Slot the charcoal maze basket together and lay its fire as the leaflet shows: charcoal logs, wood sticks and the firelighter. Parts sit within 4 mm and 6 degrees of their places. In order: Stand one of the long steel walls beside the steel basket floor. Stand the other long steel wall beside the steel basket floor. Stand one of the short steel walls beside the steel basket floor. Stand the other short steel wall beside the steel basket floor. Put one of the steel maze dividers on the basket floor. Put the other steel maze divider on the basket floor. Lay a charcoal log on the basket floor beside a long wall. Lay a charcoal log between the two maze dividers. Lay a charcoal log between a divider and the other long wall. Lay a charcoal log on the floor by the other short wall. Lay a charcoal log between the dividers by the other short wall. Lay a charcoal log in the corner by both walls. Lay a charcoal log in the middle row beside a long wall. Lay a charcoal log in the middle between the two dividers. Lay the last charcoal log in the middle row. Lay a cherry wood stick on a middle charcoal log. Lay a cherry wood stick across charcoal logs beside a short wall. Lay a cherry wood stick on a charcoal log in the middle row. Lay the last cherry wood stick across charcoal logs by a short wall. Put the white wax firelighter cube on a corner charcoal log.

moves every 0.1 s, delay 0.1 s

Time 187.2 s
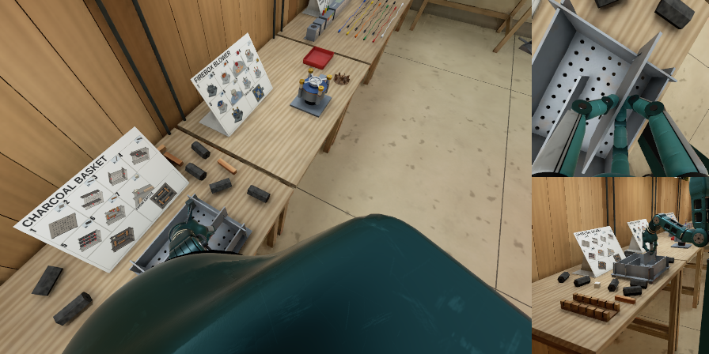C559 R456682300515594530586503448000t500489653i505503651m494503650e507646227

R501507499
R501508499
R500508500
R500509500
R500509500500500500500
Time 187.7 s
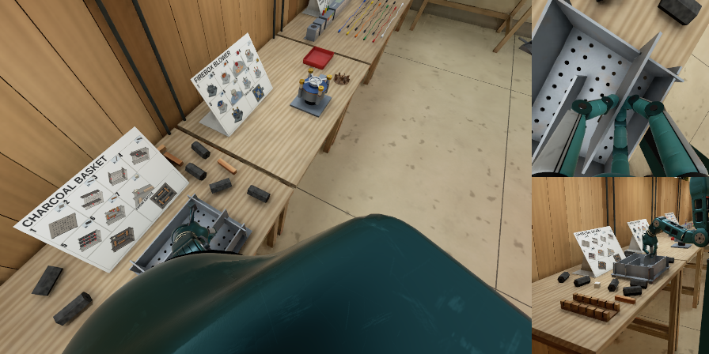C559 R456687300515594530586503449000t500489653i505503651m494503650e507646226

R500509499
R500508499
R500506499
R500503500
hold
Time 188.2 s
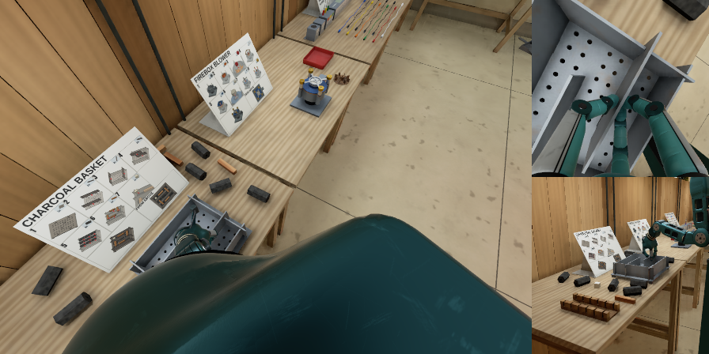C559 R456691300515594530586503448000t500489653i505503651m494503650e508646226

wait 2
R500499499
R500501499
R500502499500500499500
R500503500
R500503500
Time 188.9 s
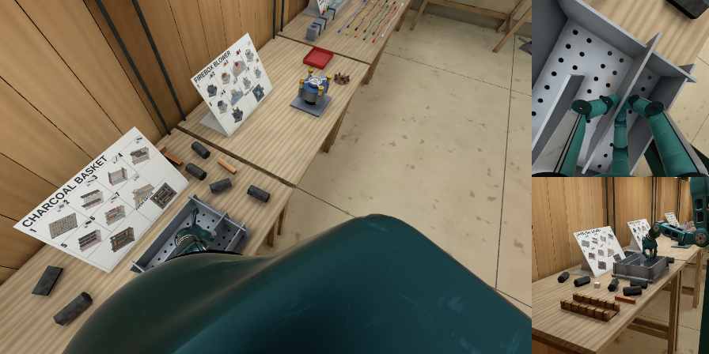C559 R456692300516594530586502448000t500489653i505503651m494503650e508646226

R500502500
R500501499
hold
hold
hold
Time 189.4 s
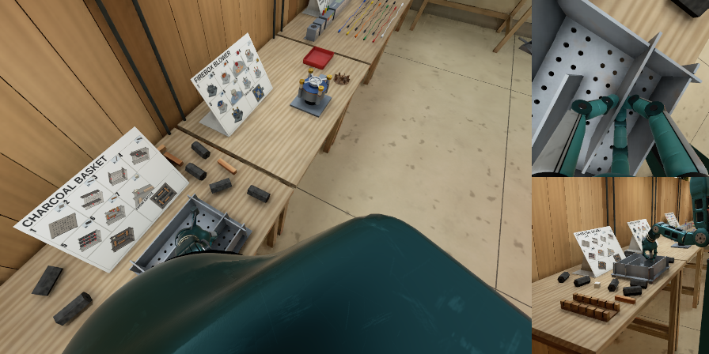C559 R456694300516594530586502448000t500489653i505503651m494503650e508646226

hold
R500499500
R500501500
R500502500
R500502499501500501500
R500502499
R501502499
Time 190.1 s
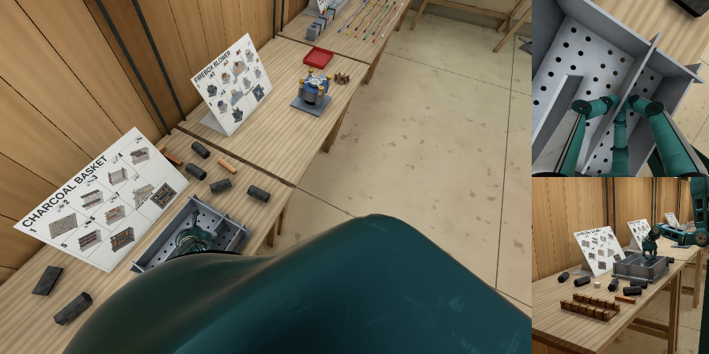C559 R456695300515594531586504448000t500489653i505503651m495503650e508646226

R500503499
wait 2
R500502499t500520489i480489485m518489486
R500501499t500507497i493496496m507496496
R500500499t500499500i501500500m499500500
Rt500499500
Rt500499500i501501500m499501500
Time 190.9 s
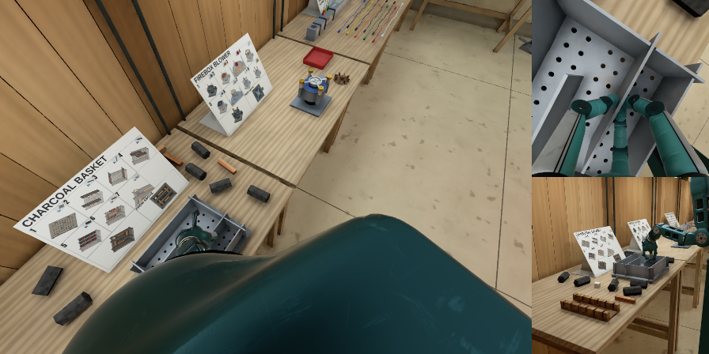C559 R456694300515594531586504449003t500486654i507504652m493504651e509646225

Rt500499499i501501499m498501499
Rt500496499i506503500m495503500
Rt500490498i512507500m489506501
Rt500492499
Rt500496500i507504501
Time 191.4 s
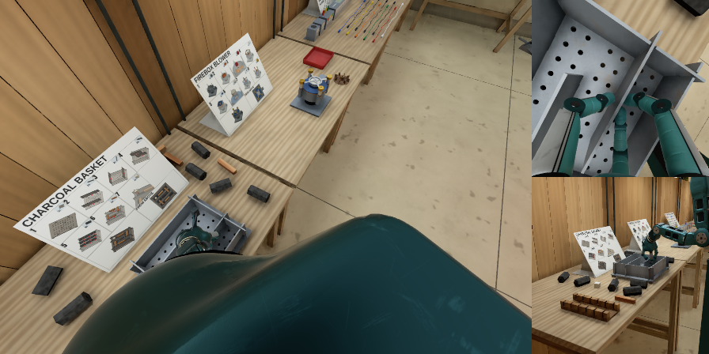C559 R456695300515594531586503448023t500478652i517510652m484509651e509646225

R500495500m497502501
R501490500
R501481501
R500475501
R500476500
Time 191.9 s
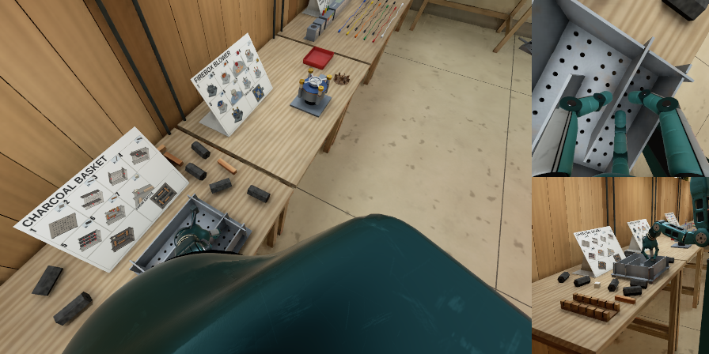C559 R457687300515594531586504449028t500477653i519511653m481511652e508646226

R500484499
R500492500
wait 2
R500500500
Rt500498500i502501500m498501500
R499500498499499500500t500493500i507504500m493504500
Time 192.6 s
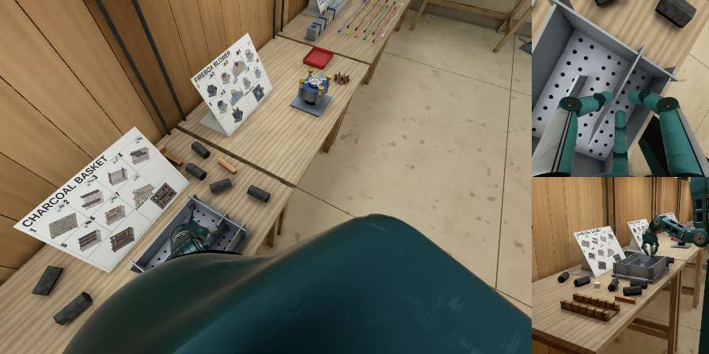C559 R457683300515594531586503448028t500477653i519511653m481511652e507646227

R497499496499498500500t500488500i511506500m488507500
R493498492499495500500t500489500i510506500
R490497488498492500500m493504500
R488497483497488500500
R485496480496486500500
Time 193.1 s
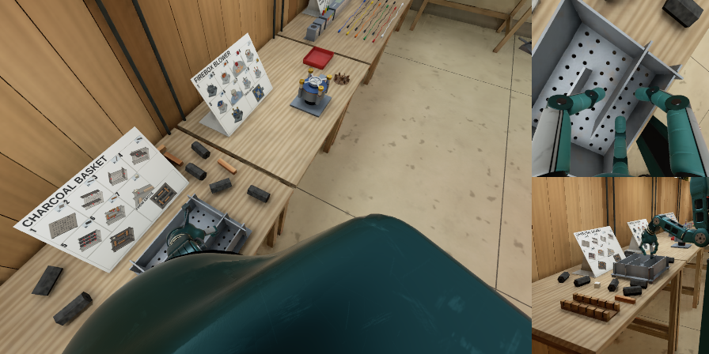C559 R453682296512595530590502456054t500464653i531518653m469518652e508646227

R483495477495485500500
R482495477495484500500
R482496477495484500500
R482495477495484500500
R482495476495484500500
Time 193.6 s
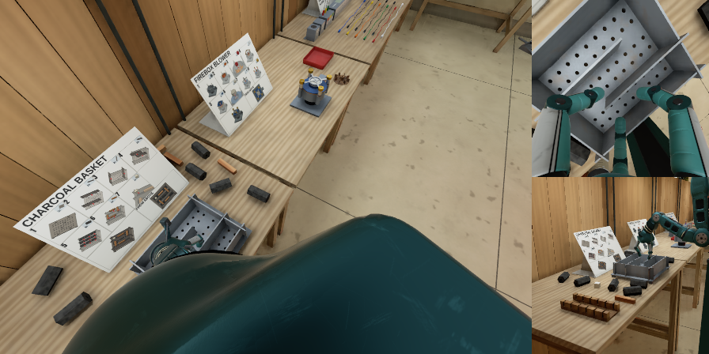C559 R444680284505597525599499483056t500464653i531518653m469518652e508646230

R483496476495484500500
R483496477495484500500
R483496477495484500500
R486497477495484500500
R489498478495484500500
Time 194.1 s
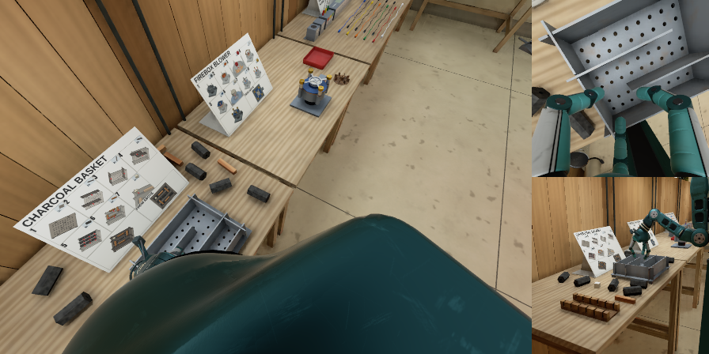C559 R435678271499598517599499512056t500464653i531518653m469518652e505647234

R491499479496484499500
R493500480497484499500
R496501480497484499500
R498501480497484498500
R499502480497484498500
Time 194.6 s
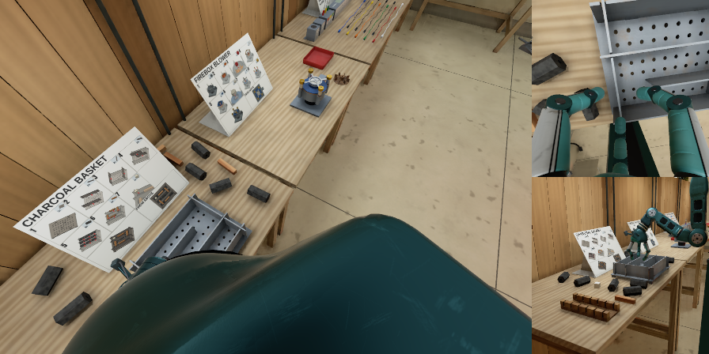C559 R431678260497599511591499541056t500464653i531518653m469518652e503647235

R499502480497484498500
R499502481497484498500
R499502481498483499500
R499503480498484499500
R499503480497484498500
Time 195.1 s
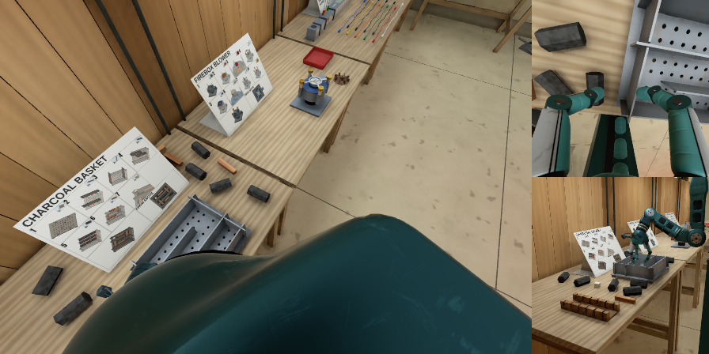C559 R430679250497600506575498566056t500464653i531518653m469518652e502648237

R499502480497484498500
R499502481498484498500
R499505483498485498500
R499509485498487499500
R499513487498489499500
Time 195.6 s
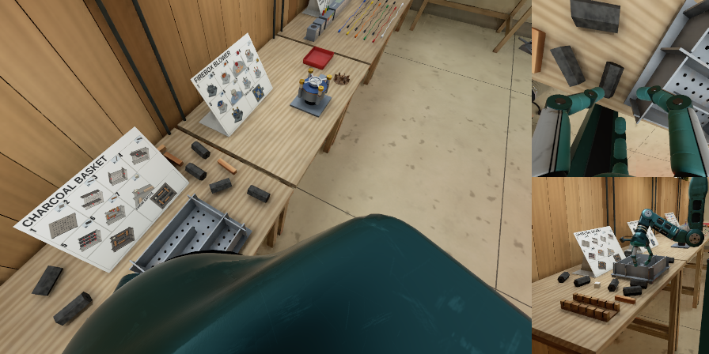C559 R430681240499600502554498584056t500464653i531518653m469518652e499648238

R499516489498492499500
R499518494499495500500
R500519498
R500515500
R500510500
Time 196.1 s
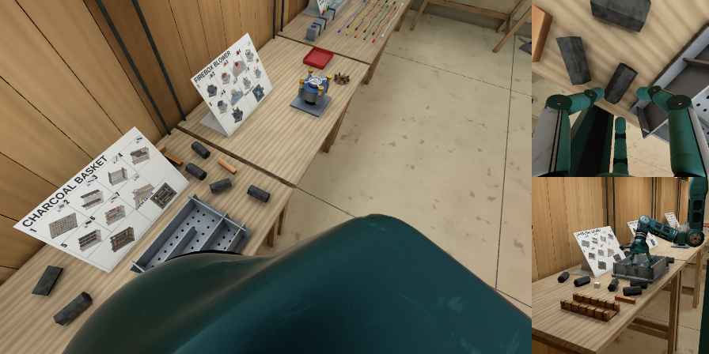C559 R430690236500600501544499590056t500464653i531518653m469518652e500648238

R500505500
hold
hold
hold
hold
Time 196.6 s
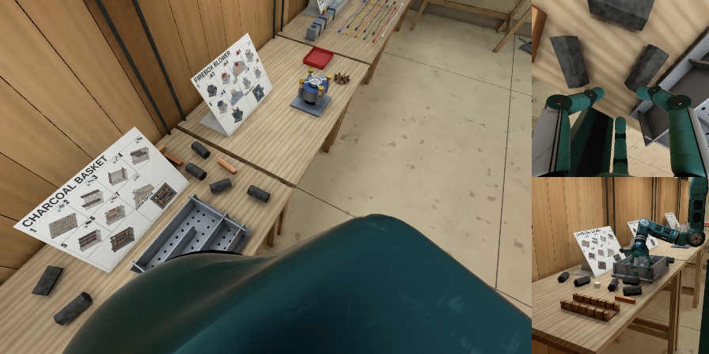C559 R429692236500600501545500590056t500464653i531518653m469518652e501648238

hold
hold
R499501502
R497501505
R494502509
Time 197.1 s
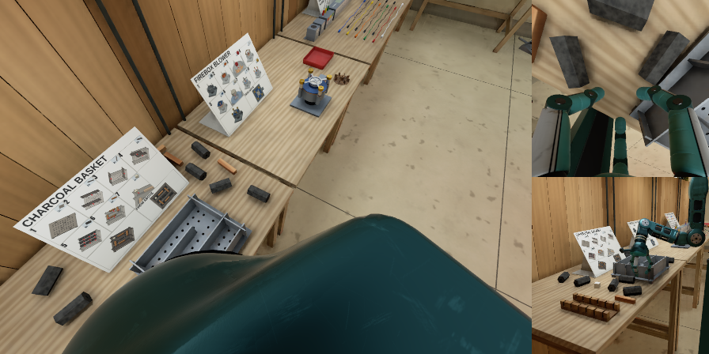C559 R429692237500600501545500590056t500464653i531518653m469518652e500648238

R491504514
R487506519500499499500
R485507522
R485509521
R488511518
